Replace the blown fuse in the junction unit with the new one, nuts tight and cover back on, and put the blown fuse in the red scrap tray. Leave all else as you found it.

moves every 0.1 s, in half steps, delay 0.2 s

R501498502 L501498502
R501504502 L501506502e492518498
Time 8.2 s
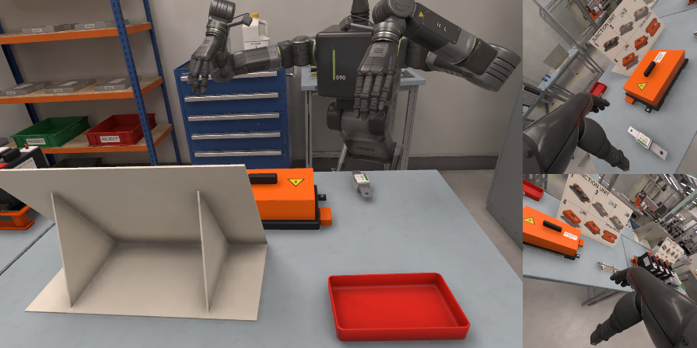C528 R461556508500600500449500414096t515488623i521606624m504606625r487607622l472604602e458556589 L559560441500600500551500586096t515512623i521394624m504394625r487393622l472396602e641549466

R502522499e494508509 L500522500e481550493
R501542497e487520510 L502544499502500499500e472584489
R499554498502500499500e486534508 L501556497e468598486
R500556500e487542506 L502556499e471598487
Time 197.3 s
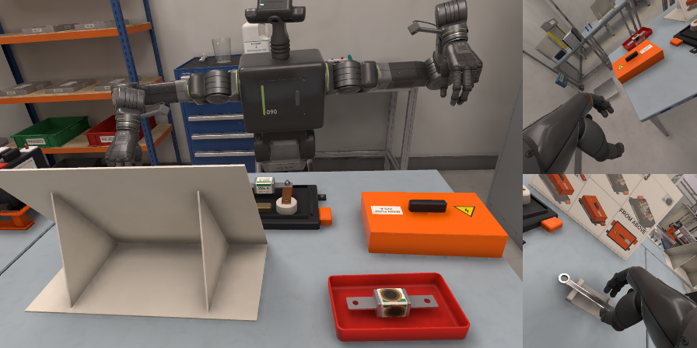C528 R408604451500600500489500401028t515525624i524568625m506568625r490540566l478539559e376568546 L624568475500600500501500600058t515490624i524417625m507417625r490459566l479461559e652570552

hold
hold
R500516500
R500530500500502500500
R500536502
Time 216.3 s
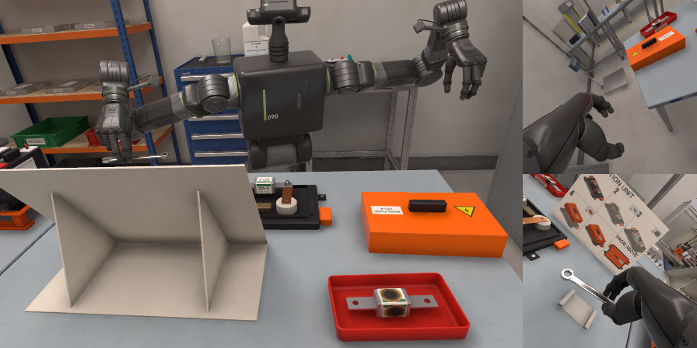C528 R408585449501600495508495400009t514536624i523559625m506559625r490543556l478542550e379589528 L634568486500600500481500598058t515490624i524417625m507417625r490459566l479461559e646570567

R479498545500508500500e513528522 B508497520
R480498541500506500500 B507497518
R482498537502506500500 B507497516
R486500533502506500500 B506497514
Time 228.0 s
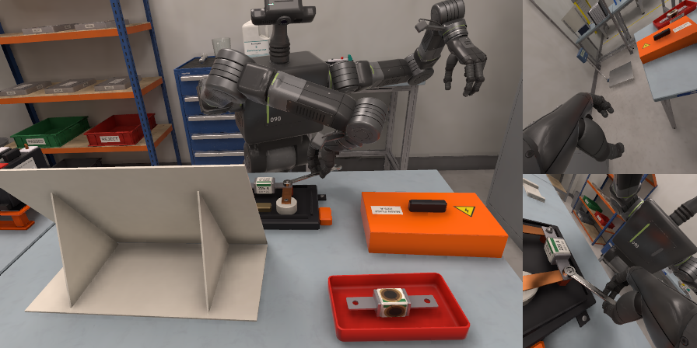C528 R532602440495598519457481588009t515539623i524563626m506563626r490543556l478542550e482538437 L639568493500600500471500596058t515490624i524417625m507417625r490459566l479461559e641570575

R501502450500544500500t501509497i497484495m499483492e472528483
R499502452500540500500
R496502461500528498500
Rt502514494i498486495m499486494
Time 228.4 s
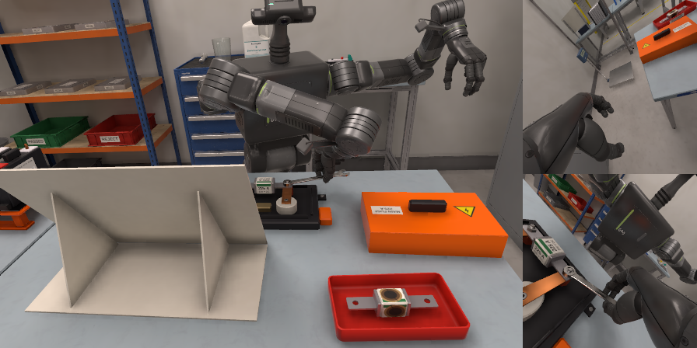C528 R534602434499598521479479596009t515540622i525563626m507564626r490543556l478542550e478542434 L639568493500600500471500596058t515490624i524417625m507417625r490459566l479461559e641570575

hold
hold
Rt502512495
R495500489496500500500i497484495m499483493
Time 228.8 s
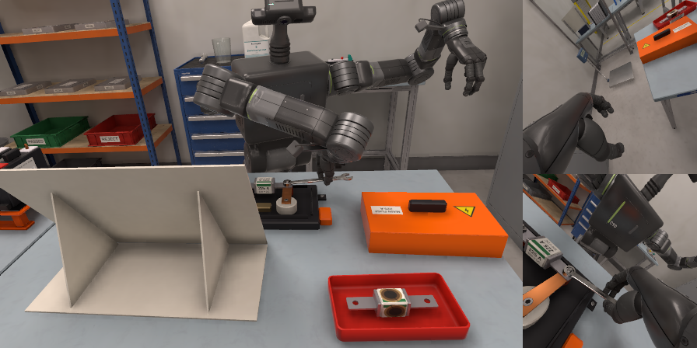C528 R534602431502597522494478597009t515541622i525565626m507565626r490543556l478542550e475544433 L639568493500600500471500596058t515490624i524417625m507417625r490459566l479461559e641569575

R494498495492498499500t501510496
R494498499488496499500
R496496504486496498500
R495496506486496498500t502513495i497486496m498485494
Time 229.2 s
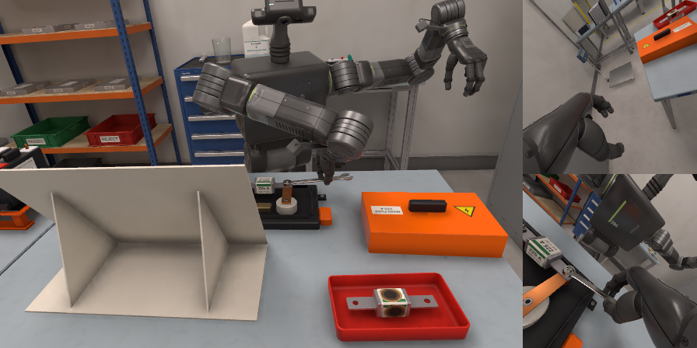C528 R534602431502598520493481598009t515541622i525565626m508565626r490543556l478542550e475543433 L639568493500600500471500596058t515490624i524417625m507417625r490459566l479461559e641569575

R495496508488496499500
R495496508490494499500t502516493i498489496m499488495
R495498508494492499500
R495498508498492500500
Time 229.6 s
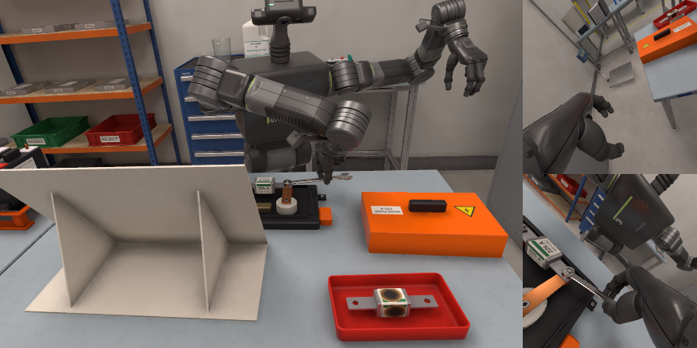C528 R534601432502599512490488599009t515539623i523562626m506562626r490543556l478542550e473539434 L639568492500600500471500596058t515490624i524417625m507417625r490459566l479461559e641569575

hold
hold
hold
R498498500499500508500t502519492i499491497m499491496
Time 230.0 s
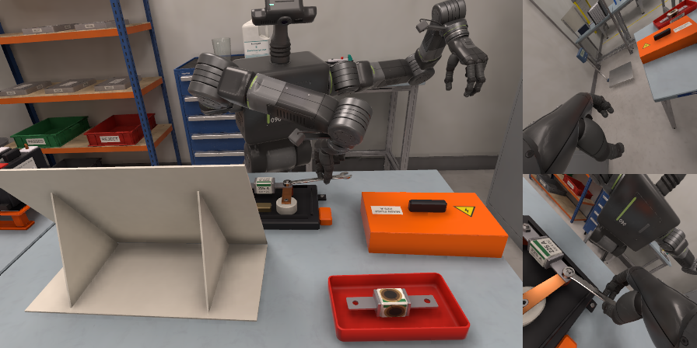C528 R534601433502599511487490599009t515538623i523561625m507562626r490543556l478542550e473538435 L639569492500600500471500596058t515490624i524417625m507417625r490459566l479461559e641570575

R502498500497500514500
R502498502496500520500
R500498502498500518500
R500498502498500514500
R502498502499498508500
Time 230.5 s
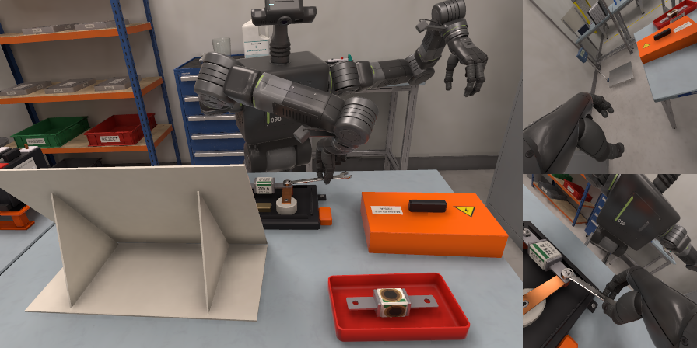C528 R534601433494599509487490599009t515538623i524562625m507562626r490543556l478542550e477538436 L639569492500600500471500596058t515490624i524417625m507417625r490459566l479461559e641570575

R498498504
R495498506
R496498504
R500496500
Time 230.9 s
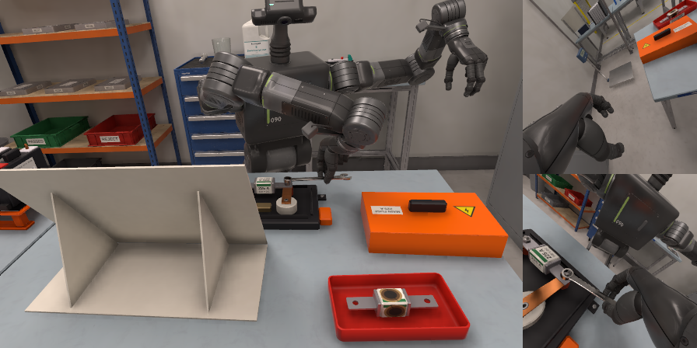C528 R534601433487599509487490599009t515538623i524562625m507562626r490543556l478542550e481538436 L639569492500600500471500596058t515490624i524417625m507417625r490459566l479461559e641570575

R500496496
R498496496
hold
hold
